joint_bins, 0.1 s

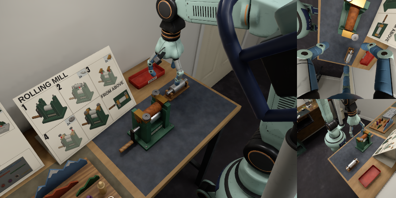R joints 7 -6 101 1 75 16, 369 -44 275, 1 -1 -100, 92 -39 1, 88, tips 0 -57 147, 43 25 147, -43 25 147. Torso joints 241. Base. Camera 47 519 820, 40 -56 -73, -81 -59 0

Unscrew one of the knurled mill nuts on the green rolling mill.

120 128 128 127 129 181 124 128 130 128 125 127 128 131 127 128 128 128 128 128
